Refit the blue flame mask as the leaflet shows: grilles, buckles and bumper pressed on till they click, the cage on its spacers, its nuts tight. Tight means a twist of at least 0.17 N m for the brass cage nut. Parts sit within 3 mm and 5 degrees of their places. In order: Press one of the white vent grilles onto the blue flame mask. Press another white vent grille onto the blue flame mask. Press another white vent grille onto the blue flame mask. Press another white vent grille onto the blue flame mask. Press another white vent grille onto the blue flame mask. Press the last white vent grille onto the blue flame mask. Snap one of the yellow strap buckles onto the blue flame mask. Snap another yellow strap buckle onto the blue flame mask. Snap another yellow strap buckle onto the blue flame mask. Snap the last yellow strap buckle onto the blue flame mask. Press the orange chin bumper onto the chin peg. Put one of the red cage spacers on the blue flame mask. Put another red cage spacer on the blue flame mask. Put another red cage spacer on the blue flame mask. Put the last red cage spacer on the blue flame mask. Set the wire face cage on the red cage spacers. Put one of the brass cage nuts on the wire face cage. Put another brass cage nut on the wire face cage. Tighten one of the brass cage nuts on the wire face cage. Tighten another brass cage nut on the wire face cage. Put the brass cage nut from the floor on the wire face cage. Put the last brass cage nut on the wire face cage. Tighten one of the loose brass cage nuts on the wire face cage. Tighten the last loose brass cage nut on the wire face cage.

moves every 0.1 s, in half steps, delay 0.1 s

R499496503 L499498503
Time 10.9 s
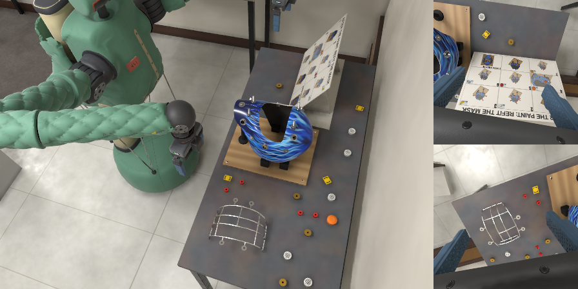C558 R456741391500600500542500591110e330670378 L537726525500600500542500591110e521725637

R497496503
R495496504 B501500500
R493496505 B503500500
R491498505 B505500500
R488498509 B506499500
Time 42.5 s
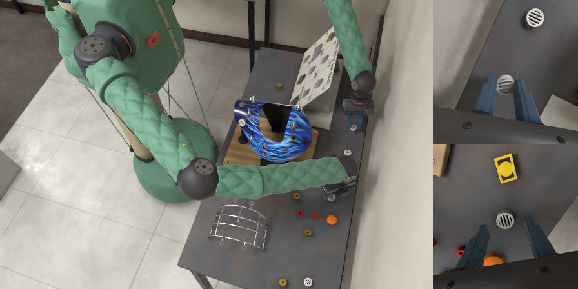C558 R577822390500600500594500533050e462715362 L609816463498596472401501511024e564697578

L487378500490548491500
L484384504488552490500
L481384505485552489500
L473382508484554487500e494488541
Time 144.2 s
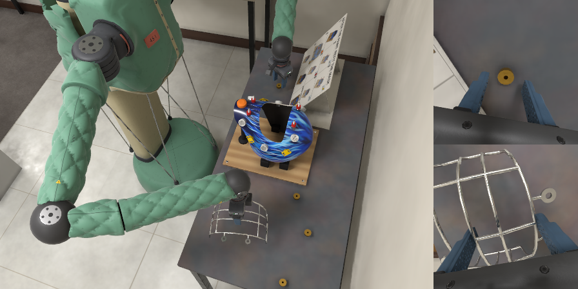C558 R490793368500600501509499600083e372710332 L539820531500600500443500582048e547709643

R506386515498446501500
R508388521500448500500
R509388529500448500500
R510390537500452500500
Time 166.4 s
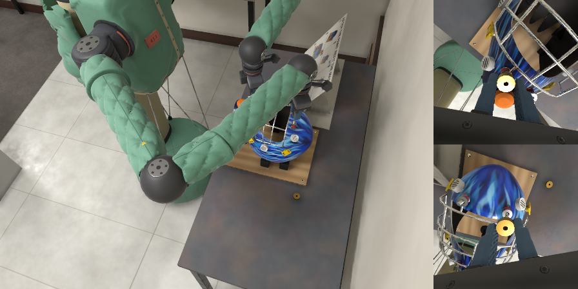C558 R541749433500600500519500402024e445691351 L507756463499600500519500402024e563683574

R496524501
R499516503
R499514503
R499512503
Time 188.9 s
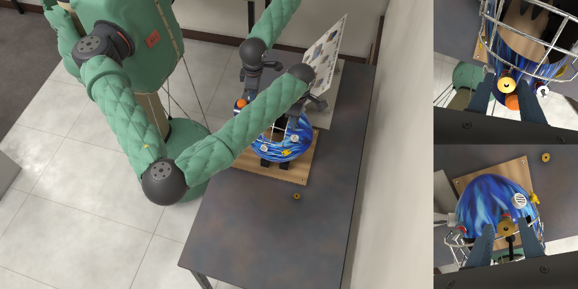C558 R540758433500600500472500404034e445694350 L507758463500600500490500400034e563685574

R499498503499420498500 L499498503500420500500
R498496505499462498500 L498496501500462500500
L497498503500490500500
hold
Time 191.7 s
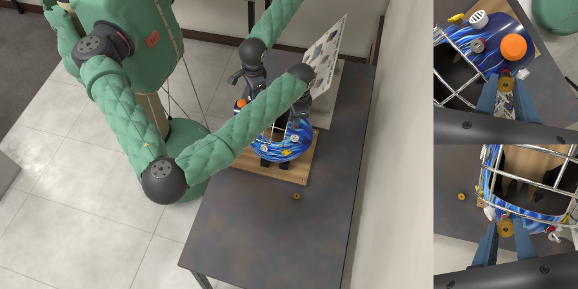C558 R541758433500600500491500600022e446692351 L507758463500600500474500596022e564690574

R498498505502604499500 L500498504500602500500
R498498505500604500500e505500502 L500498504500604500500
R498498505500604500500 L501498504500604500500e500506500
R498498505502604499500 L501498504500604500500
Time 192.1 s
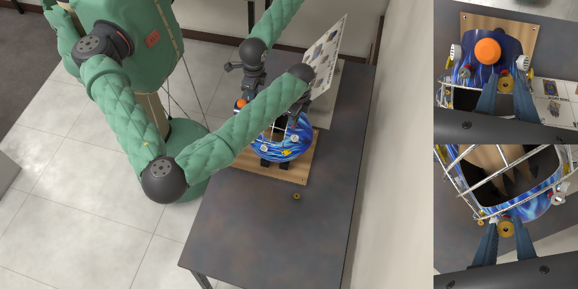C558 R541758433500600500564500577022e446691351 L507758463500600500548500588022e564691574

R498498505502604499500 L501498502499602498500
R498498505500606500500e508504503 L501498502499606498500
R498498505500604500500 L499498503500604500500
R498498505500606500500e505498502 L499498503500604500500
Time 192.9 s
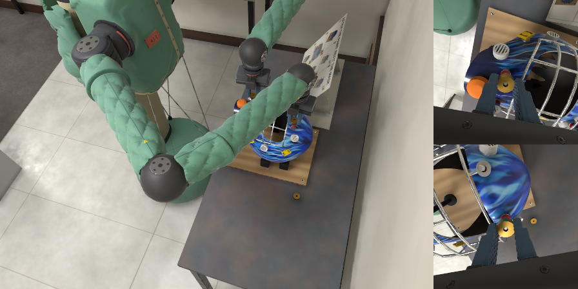C558 R541758433500600500590500456022e446690351 L507758463500600500596500473022e564693574

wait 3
L499500503
hold
hold
R498498505500500500514 L499500503500500500515
R498498505500500500512 L499500503500500500512
hold
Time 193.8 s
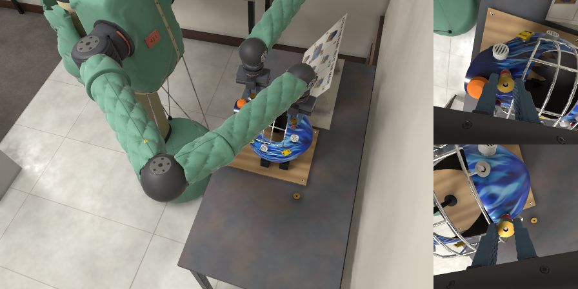C558 R541758433500600499589500455023e446690351 L507758463500600500596500473022e564693574

R499496503
R498496501500476500500 L499498503500476500500e501500502
R498496501500436500500 L499498503500434500500
R499496503500408500500e508510503 L499496503499406498500
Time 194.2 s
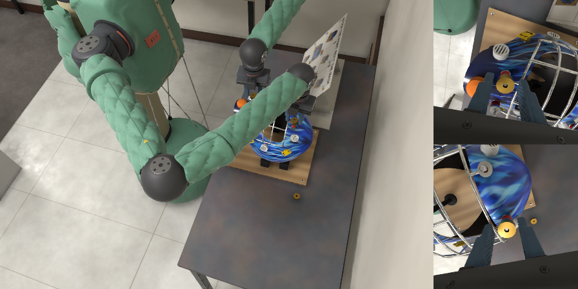C558 R540758433500600500592500462034e446690351 L507758463499600500598501479034e564692574

R499496503500398500500 L499496503499400498500
R499496503500396500500e508510503 L497496503500398500500e500502500
R499498503500396500500 L497498503498396501500
R499498503500396500500e508510505 L499498503498396501500e501504502
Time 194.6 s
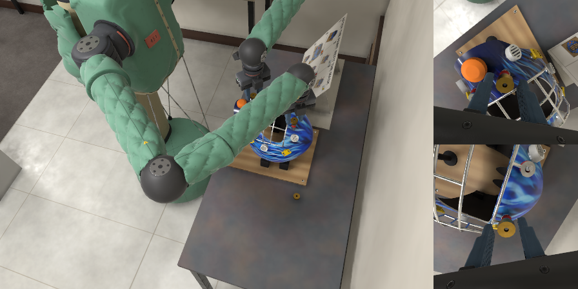C558 R540758433500600500594500533034e445691351 L507758463500600500587500550034e564691574

R499498503500394500500 L499498503500394500500
R499496503500398500500 L499496503500398500500
R499498503500398500500e511508507 L499498503500398500500e500504500
R499496503500398500500 L499498503500398500500
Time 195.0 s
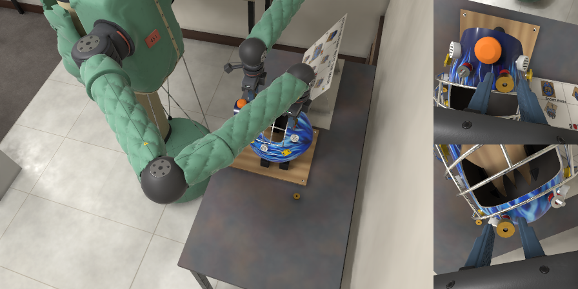C558 R540758433500600500544500590034e445693351 L507758463500600500526500597034e564691574

R499496503499398498500 L499496503500396500500e500498500
R499498503497398499500 L497498503500396500500
R499496503498396501500e514508508 L499498503500398500500
R499496503500396500500 L499498503500398500500
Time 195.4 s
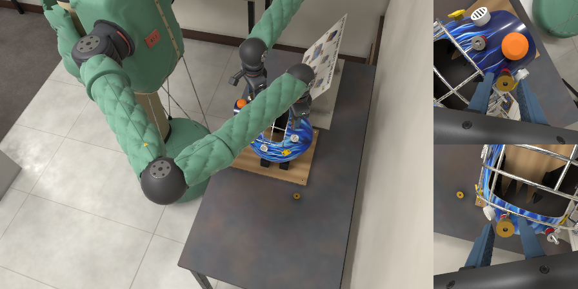C558 R540758433501600500469500595034e445693351 L507758463500600500451500587034e564689574

R499496503500396500500e508508503 L499496503499396498500e500500500
R499498503498398501500 L498496501499398498500
R499496503498398501500e512510504 L498496501498398501500e498498501
R499498503500396500500e508510503 L499498503498396501500
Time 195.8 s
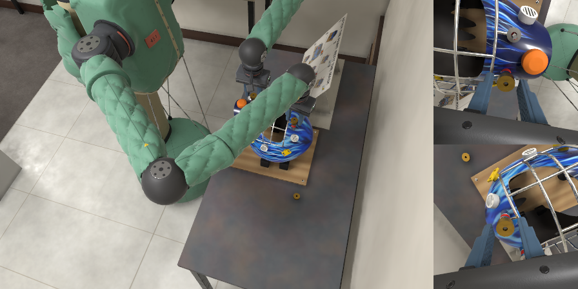C558 R540758433500600500411500545034e445693351 L507758463501600501404500528034e564688574

R499496503500398500500 L499496503500398500500
R499496503500398500500e505508502 L499498503500398500500
R500498504500396500500 L499498503500396500500
R500496504500396500500e508508503 L499496503500396500500e499500498
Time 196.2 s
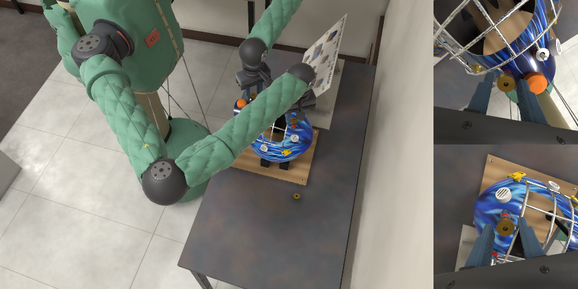C558 R540758433500600500402500479034e445694351 L507758463500600500408500462034e564687574

R499496503500398500500 L499496503500398500500
R497496503499398498500e505506502 L497498503500396500500
R497498503499396498500 L497498503500396500500
R499496503500396500500 L498496501500396500500e499496498
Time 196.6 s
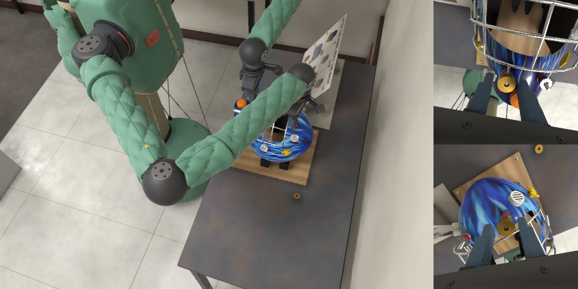C558 R540758433500600500453500412034e445695351 L507758463500600500471500404034e563686574

R499498503500398500500e511508507 L501498502500398500500
R499498503500418500500 L501496502500418500500
R499496503500460500500 L499496503500460500500
hold
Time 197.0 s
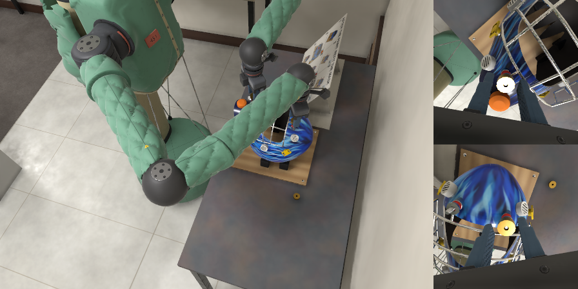C558 R540758433500600500523500403034e445695350 L507758463500600500540500409034e563683574

hold
R499498503500500500466 L499498503500500500466
hold
hold
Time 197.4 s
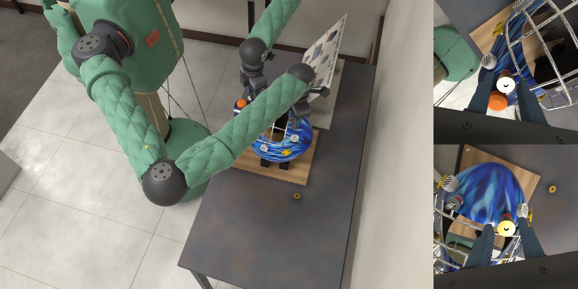C558 R540758433500600500527500404034e445695350 L507758463499600500544500410034e563683574

hold
hold
hold
R498496505500524500500 L497496503500524500500
R498496505500564500500 L497496503500568500500
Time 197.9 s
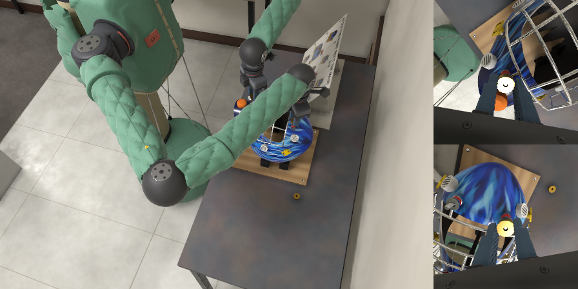C558 R540758433500600500525500403022e445695350 L507758463499600500543500410022e563684574

R498496505500594500500e508500505 L497498503500598500500
R500496504500604500500 L497496503500604500500
R500496504500606500500 L497496503500606500500e502514499
R500496504500604500500 L497498503500608500500
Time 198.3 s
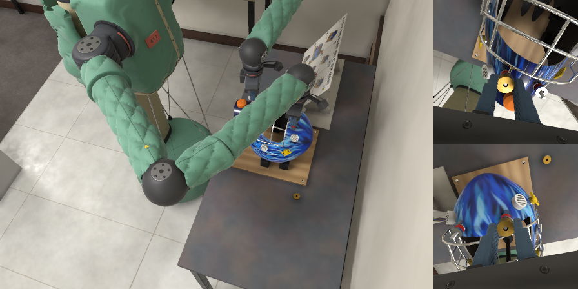C558 R540758433500600500458500409022e445695350 L507758463500600500474500403022e563686574

R500496504500604500500e511502507 L498498505500608500500
R500496504500604500500 L498498505500608500500
R500496504500604500500 L498498505500608500500e501510502
R498496505500604500500e508502505 L498498505500608500500
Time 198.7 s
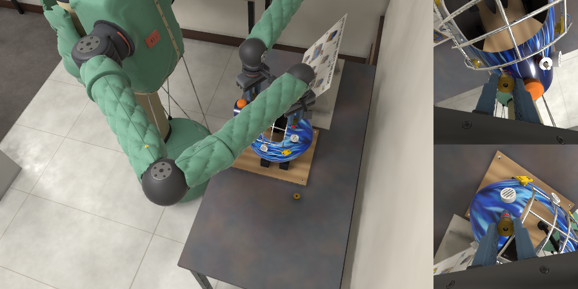C558 R540758433500600500406500466022e445694351 L507758463500600500413500452022e564687574

R498496505500602500500 L500498504500606500500
R498496505500602500500 L500498504500606500500
R498496505500604500500e508504503 L500498504500608500500e503514501
R498496505500602500500 L500498504500606500500
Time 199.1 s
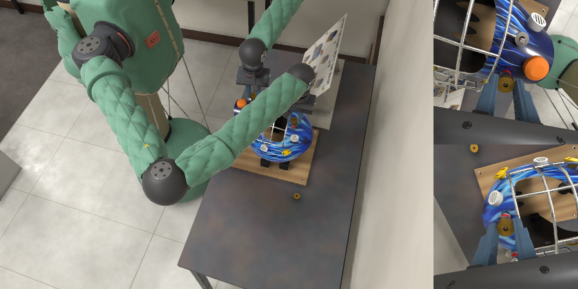C558 R541758433500600500409500541022e446694351 L507758463500600500404500529022e564689574

R498496505500604500500e505502502 L500498504500608500500
R498496505502602499500 L500498506500606500500
R498496505502602499500e505506502 L500498506500606500500e500508500
R497496503500604500500 L501498504500606500500
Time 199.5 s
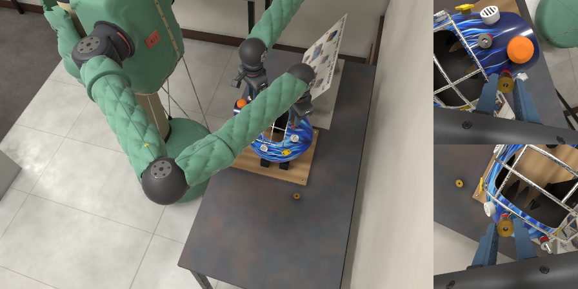C558 R541758433501600500464500593022e446693351 L507758463500600500454500589022e564690574

R497496503500606500500e505502502 L501498504500608500500
R498496505500606500500 L501498504499610498500
R498496505502604499500e508502503 L501498504499610498500e499512498
R498496505502602499500 L501498504500606500500
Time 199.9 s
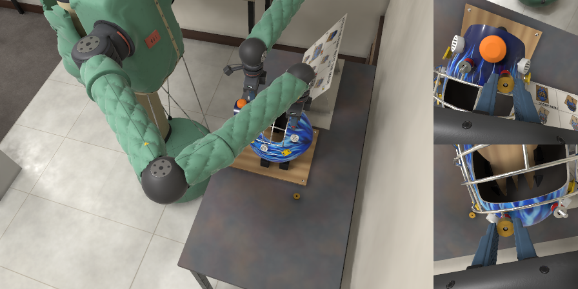C558 R541758433501600499541500591022e446692351 L507758463500600499533501594022e564691574

R498496505502604499500e508504503 L501498504500606500500e499510498
R498496505502604499500 L501498504499606498500
R499498503500582500500 L500498504499584498500
R499498503500540500500 L500498504502542499500
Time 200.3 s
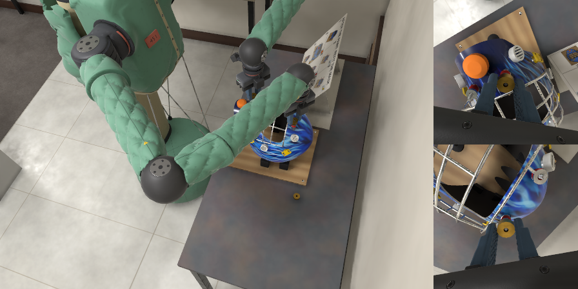C558 R540758433501600500592500539024e446691351 L507758463500600499589501546024e564692574

hold
hold
R499498503500500500514 L501498502499502498515
R499498503500500500511 L501498502499502498510
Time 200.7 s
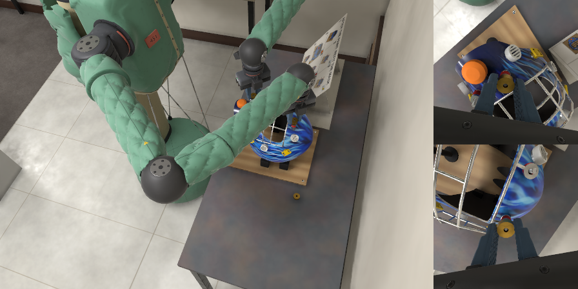C558 R541758433501600500596500530023e446692351 L507758463499600500593500536024e564692574

hold
hold
R499494503e508498505 L499494503
R498480501 L497480503
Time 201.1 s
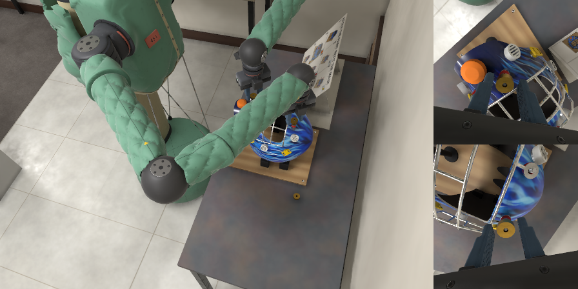C558 R541759433500600500596500529034e445692351 L507758463500600500594500535034e564692574

R500464500500498500512 L498464505500498500512e500486504
R511448496501484502500 L501440515500494500500e498470518
R524446489503466503508 L504426528500486500514e496462536
R531474486506442504500 L514436559500470500500
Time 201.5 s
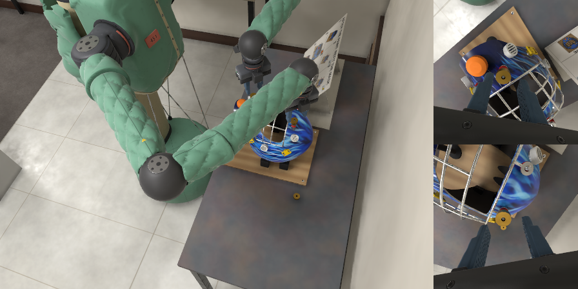C558 R542752432500600500594500534046e445688351 L507751464500600500593500537035e564687576

R536506487508422503500e523526510 L521456584500456500500
R534526489510414503500e526534512 L525478600498448501500
R530532489511412502500e523538510 L526492608500446500500
R527532488513414501500e524542512 L525498606501448502500
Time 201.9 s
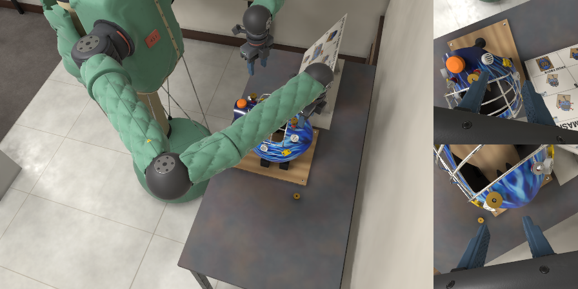C558 R550753429495600506557498582048e448691353 L512742483500600499575500567048e562681595

R527530486515414499500e527540515 L524496602501448502500
R525534486514414497500e525542514 L524500602502446499500
R527532486516414496500e528542517 L523500600502448499500
R527530486518414496500e526542518 L518502583500466500500
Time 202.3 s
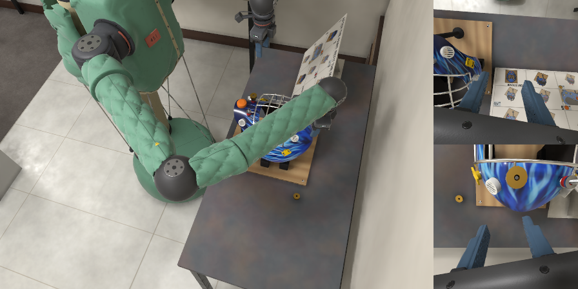C558 R556760426490599512497487599048e452698354 L518742505500600499543500590048e555682622

R528532483519414493500e532544522 L516506565500480500500
R528530483519416493500e530542523 L508502533
R526532484520416490500e530538523 L500500511
R526534484524414489500e531540525
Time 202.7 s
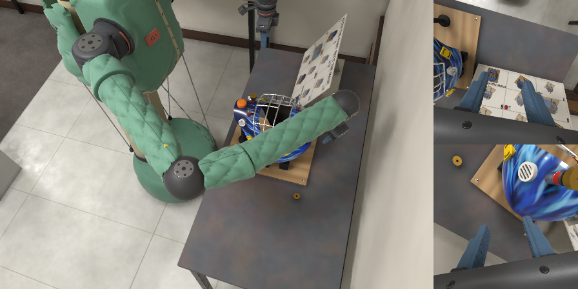C558 R562767423484597518438476575048e456706357 L521743517500600499530501595048e548685639

R527532481524414489500e532544529 L497496497
R527530486525416486500e533544530
R523532487524418485500e530542529
R521536488526416484500e531542531
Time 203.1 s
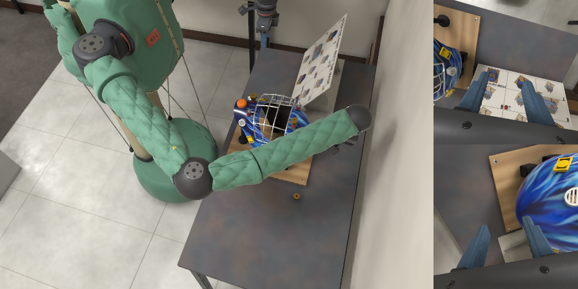C558 R569775419479595524405474519048e461714361 L521743517500600499530501595048e548685640

R519536488528416483500e532542533
R515540490530418482500e529540532
R512544491529424481500
R504550494522440485500
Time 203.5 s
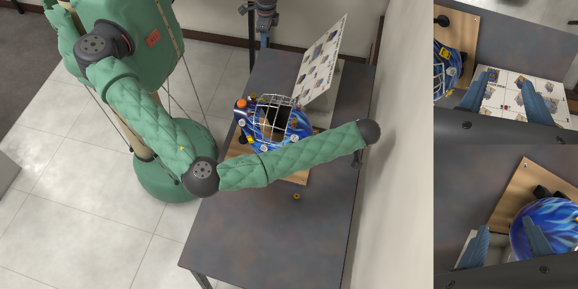C558 R573784417474592530411489456048e465721366 L521743517500600499530501595048e548685640

R498548494515460488500
R496530500508480493500
hold
hold
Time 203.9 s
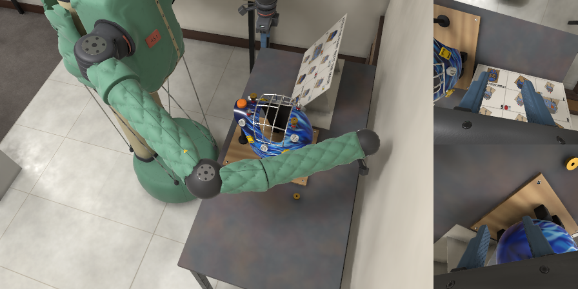C558 R573792416472591532425500434048e466728368 L521743517500600499531501595048e548685640

hold
R497498499
hold
R497498497 L497496497
R497498497 L496496495
R497498497 L496496495
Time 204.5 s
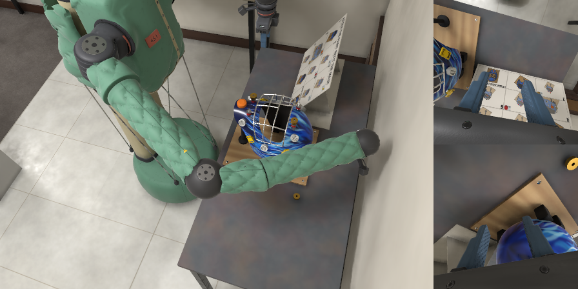C558 R573793416472591532425500434048e465729368 L521743517500600499530501595048e548685639

hold
hold
R485494478498508501540
R471488451494516502540e475494479
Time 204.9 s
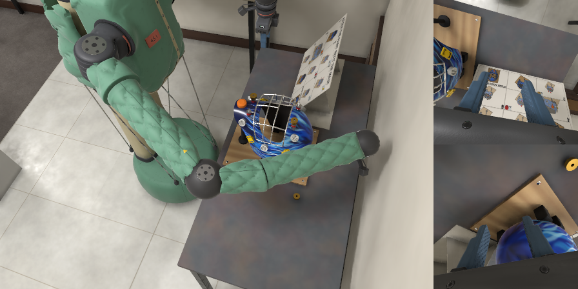C558 R573793416472591532425500434048e465729368 L521743516500600499530501595048e549685639

R457486424492526501540e455488461
R443484412490532502519e437488451
R432486410490536502500e427492448
R426486412492536501500e421492449
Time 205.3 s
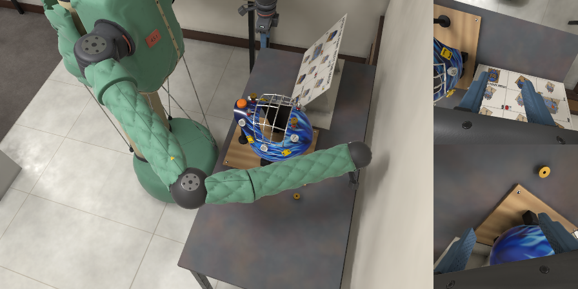C558 R567791404476592531416496446090e453726358 L521743516500600499531501595048e549685639

R422490423492534501500e420494453
R414492432493534503500e417496456
R406494439494534502500e405496457
R400498444494534502500e400498461
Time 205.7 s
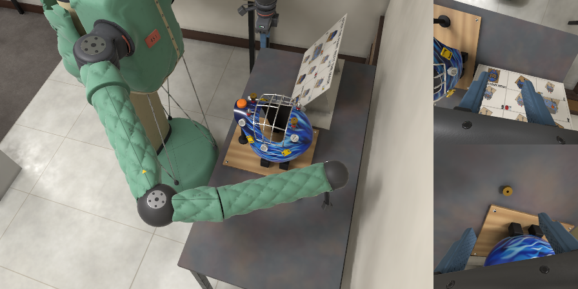C558 R548789384484594530404492474090e432723345 L521743516500600499530501595048e548685639

R398502451494534502500e402494466
R396504458494534502500 L498498501
R394504467496534501500
R390504475496534501500
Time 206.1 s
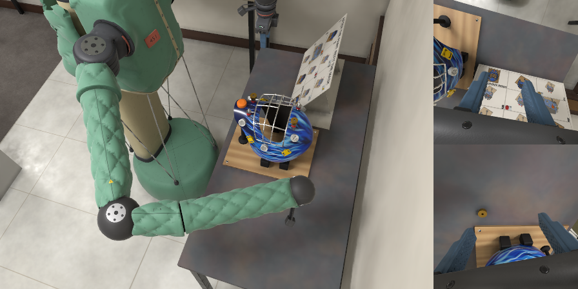C558 R527790373491595529400491500090e407720337 L521743516500600499530500595048e549685639

R392506481496534501500
R392510485498534501500
R393510487498532501500e398482496
R393512489499530503500
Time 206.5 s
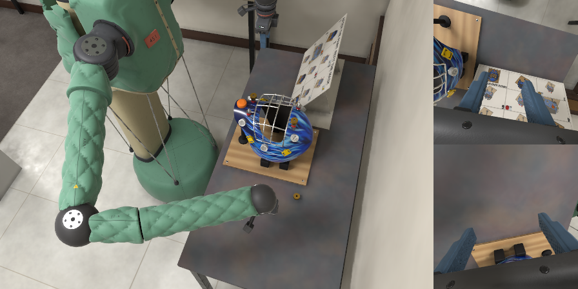C558 R503792368499596528404491526090e380718333 L521743516500600499531500595048e549685639

R393510487501532502500
R391512488500532500500
R391510488500532500500
R389512488501532502500
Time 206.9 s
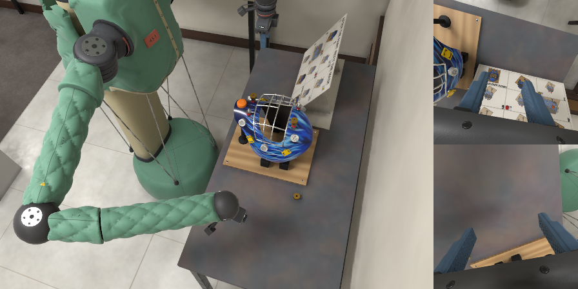C558 R480795365505596527413491548090e355713335 L521743516500600499531500595048e549685639

R393512489501530502500
R395512488500530500500
R393514487502532499500
R387514485503532501500
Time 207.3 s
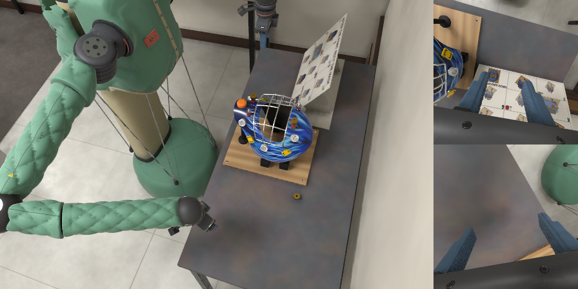C558 R456798362511596525427490567090e330706341 L521743516500600499531500595048e549685639

R389512482504530500500e409462543
R394510485504530499500e413466548
R393510483502530499500
R392512485503528501500
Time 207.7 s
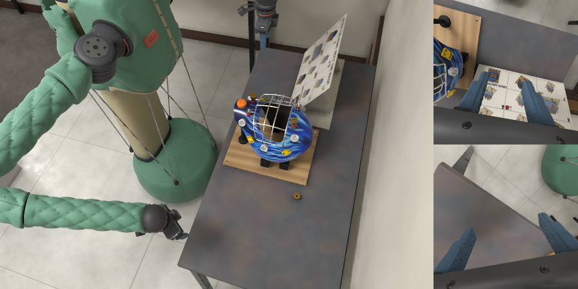C558 R433802358517595524445489583090e308696351 L521743516500600499531500595048e549685639

R392514485504528500500
R393512483504528499500
R412510488504524499500e452472544
R434508491504518500500e465488532
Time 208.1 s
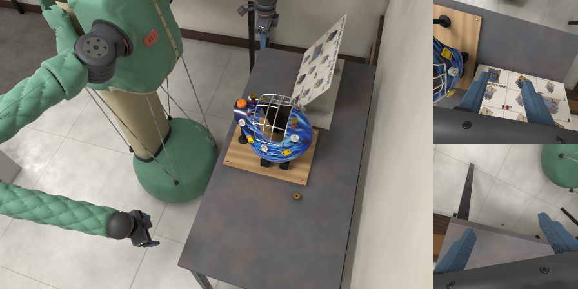C558 R409805355522595523463487592090e292686364 L521743516500600499531500595048e549685639

R466504496e484498515
R489500500500502500500
hold
hold
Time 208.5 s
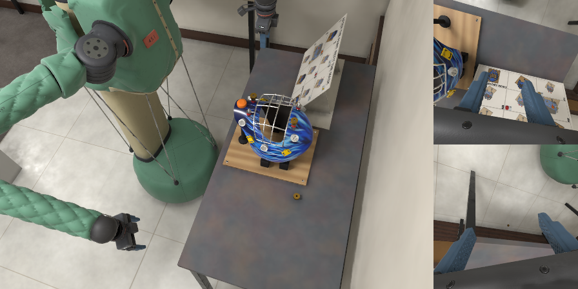C558 R400806353524594523471485595090e286684369 L521743516500600500530500595048e549686639

hold
hold
R500496504
R500496506
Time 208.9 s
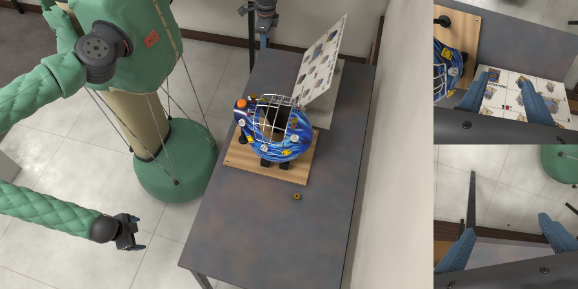C558 R400806353524594522471485595090e286684370 L521743516500600500531500595048e549686639

hold
hold
R506514511500502500470 L500476506
R513536518 L500450511
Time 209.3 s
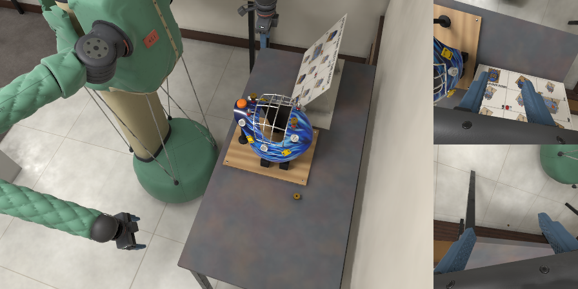C558 R401806354524594522471485595090e286684370 L521743516500600500531500595048e549686639

R523558528500504500500 L501424515e490466508
R528572534500506500500 L504412516e488460509
R533580541503506501500 L504408516e488462509
R533576541503506501500 L504418516e489470506
